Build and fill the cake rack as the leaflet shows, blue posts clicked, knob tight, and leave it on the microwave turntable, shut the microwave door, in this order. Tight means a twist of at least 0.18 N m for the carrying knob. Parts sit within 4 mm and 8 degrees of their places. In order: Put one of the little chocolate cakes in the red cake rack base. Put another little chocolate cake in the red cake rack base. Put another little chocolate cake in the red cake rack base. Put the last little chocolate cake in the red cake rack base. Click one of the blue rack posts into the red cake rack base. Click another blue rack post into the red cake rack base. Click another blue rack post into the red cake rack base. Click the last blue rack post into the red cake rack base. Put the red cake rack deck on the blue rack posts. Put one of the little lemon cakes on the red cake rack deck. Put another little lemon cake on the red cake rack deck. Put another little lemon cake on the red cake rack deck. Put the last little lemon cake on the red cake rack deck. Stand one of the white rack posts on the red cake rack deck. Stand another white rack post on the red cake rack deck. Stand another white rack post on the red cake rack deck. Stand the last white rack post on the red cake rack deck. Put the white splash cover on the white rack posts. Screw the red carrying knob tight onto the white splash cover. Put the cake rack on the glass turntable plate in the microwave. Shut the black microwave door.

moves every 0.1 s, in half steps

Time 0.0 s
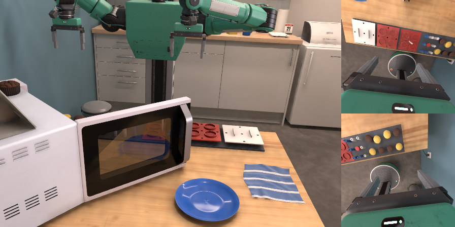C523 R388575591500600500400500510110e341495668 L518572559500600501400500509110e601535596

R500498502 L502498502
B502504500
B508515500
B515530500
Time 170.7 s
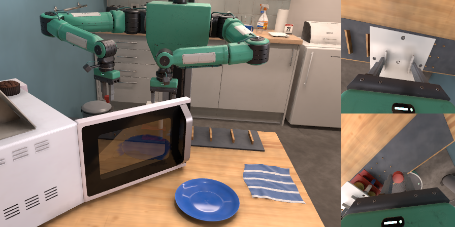C523 R435622561500600500418501557030e363552619 L496628555500600501400500508075e588561560

L502508502
L502508502
L502508502
L502508502
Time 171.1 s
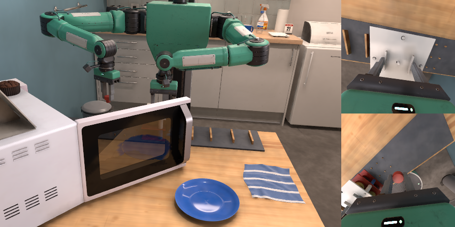C523 R435622561500600500418501557030e363552619 L496630555500600501400500508075e588563560

L502508502
L502510502
L502498502
hold
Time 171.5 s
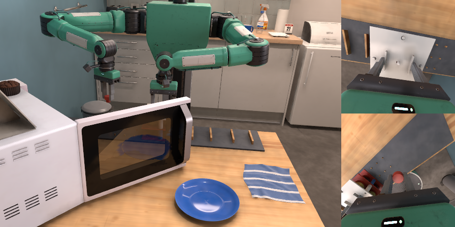C523 R435622561500600500418501557030e363552619 L496631555500600500400500508075e588563560

hold
hold
L502498502500500500500
hold
L502498502500500500513
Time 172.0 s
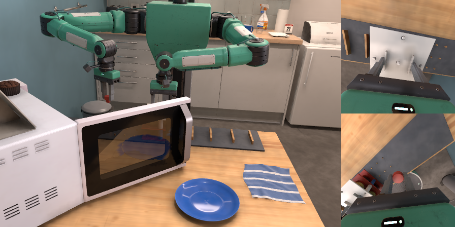C523 R435622561500600500418501557030e363552619 L496631555500600500400500508075e588563560

hold
hold
hold
R504498502
R514498500 L502484502
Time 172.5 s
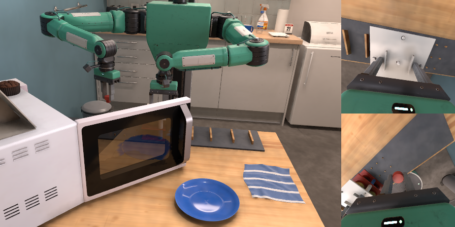C523 R435622561500600500418501557030e363552619 L496630555501600500400501508088e588563560

R530498497 L504468502500500500474
R556496494 L528454499498500500500
R580496489 L558452498496500500500
R596496487 L588468497492500500500
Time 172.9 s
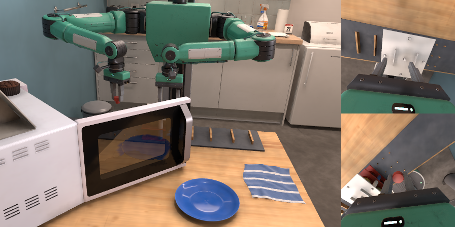C523 R448621558500600500418500557030e369553610 L503621554500600498400501508062e594558561

R602496484e563500426 L604490494490500502500
R600496486e569496427 L610502494490500502500
R600494486 L610502496490500500500
R600496486500500500500 L608502496490500498500
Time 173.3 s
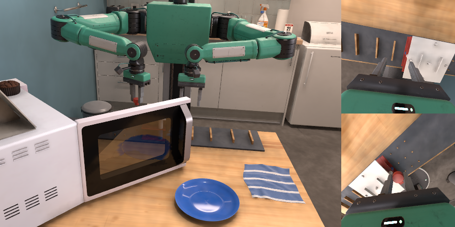C523 R470621555500600500418500557030e383553594 L526622553499600490400500508062e616557568

R598496484 L608500494490500500500
R596498487 L608502494490500500500
R590496489 L608502496490500500500e593490569
R568498492 L608502496490500500500
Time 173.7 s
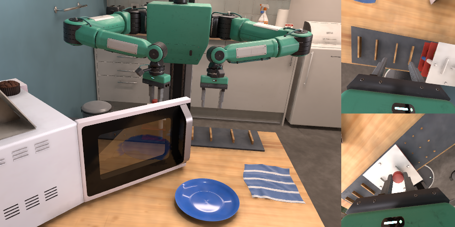C523 R489621551500600500418500557030e400554582 L550622551498598483400500508062e637555582

R542500494 L608502494490500500500
R520502497 L604502496490500498500
L598500494490500498500
L576500497
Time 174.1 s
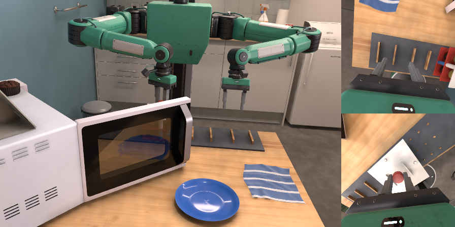C523 R494621550500600500418500557030e406554580 L572623549498597476400500509062e654555600

L550500498496500500500
L524500499
L508498500
hold
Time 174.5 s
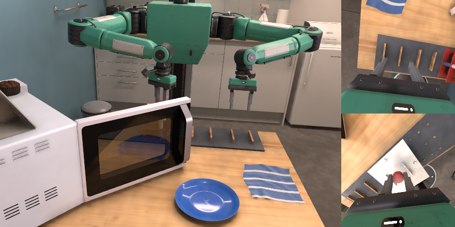C523 R493621550500600500418500557030e406554580 L577623549498597475400500509062e659555606

hold
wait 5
R496498502 L494498502
hold
hold
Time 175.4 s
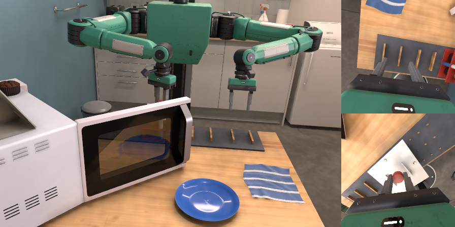C523 R493621550500600500418500557030e405554580 L576623549498597475400500509062e659555606

hold
hold
R500500506
R502502510
R502504512
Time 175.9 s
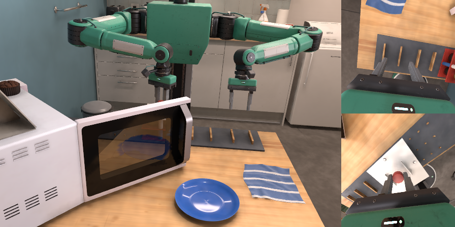C523 R494622551500600500418500557030e406555580 L576623549498597475400500509062e659555606

R502502512
R504502512
R504504512
R502506508
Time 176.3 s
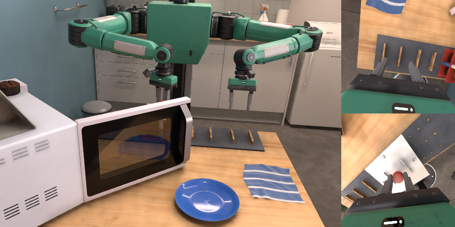C523 R495623553500600500418500557030e406555580 L576623549498597475400500509062e659555606

R500508506
R498510504
R498510502
R498510502
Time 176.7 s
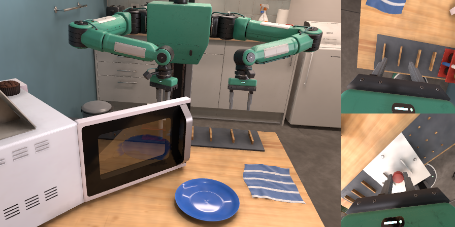C523 R495625554500600500418500557030e406556579 L576623549498597475400500509062e659555606

R498512502
R496512502
R496508502
R496498502
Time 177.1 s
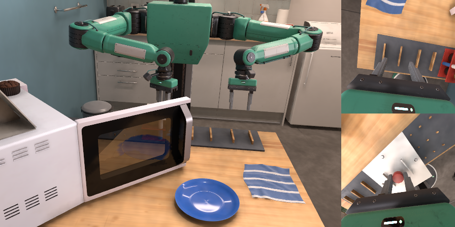C523 R495626554500600500418500557030e406557579 L576623549498597475400500509062e659555606

hold
hold
hold
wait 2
R496498502502526500500
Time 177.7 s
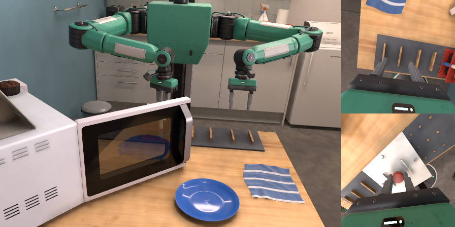C523 R495626554500600500418500557030e406557579 L576623549498597475400500509062e659555606

R496498502502554500500
R496498502500580502500
R496498502500598502500
R496498502502606502500
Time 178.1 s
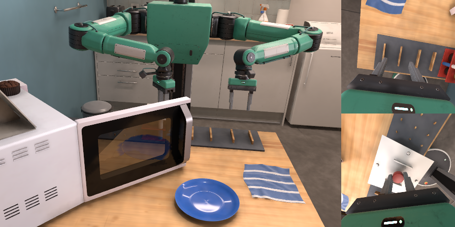C523 R495626554500600500458500591030e406559580 L576623549498597475400500509062e659555606

R496498502502606500500
R496498502502606500500
R496498502502606500500
R496498502502606500500e502504500
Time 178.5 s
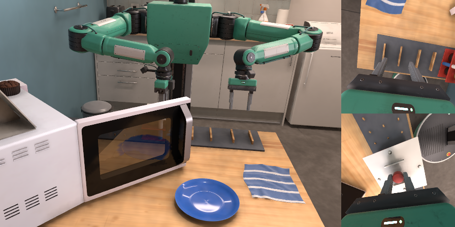C523 R495626554501600500534500594030e406561580 L576623549498597475400500509062e659555606

R496498502502608500500
R496498502502608500500
R496498502502606500500
R498498502502606500500
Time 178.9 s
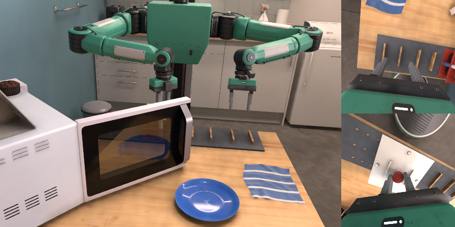C523 R495626554501600499590500543030e406562580 L576623549498597475400500509062e659555606

R498498502502606500500
R498498502502606498500
R498498502500606500500e502508500
R498498502500606500500
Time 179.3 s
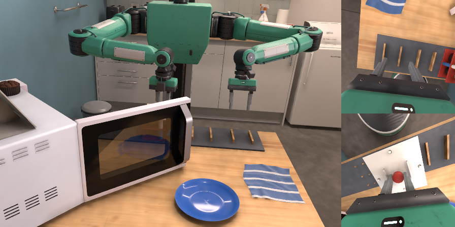C523 R495626554500600500594500466030e406565580 L576623549498597475400500509062e659555606

R498498502500604500500
R498498502500604500500
R498498502500602500500
R498498502500588500500
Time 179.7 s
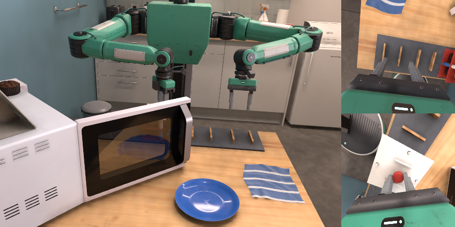C523 R495626554500600499544499410030e406568581 L576623549498597475400500509062e659555606

R498498502500568500500
R498498502500540500500
hold
hold
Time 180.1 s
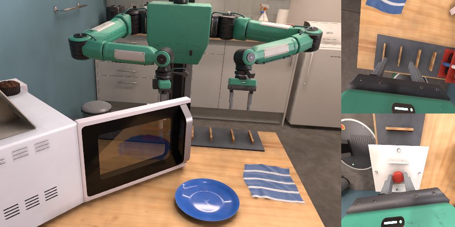C523 R495626554500600499513499401030e406569581 L576623549498597475400500509062e659555606

hold
R498498502500500500511
hold
hold
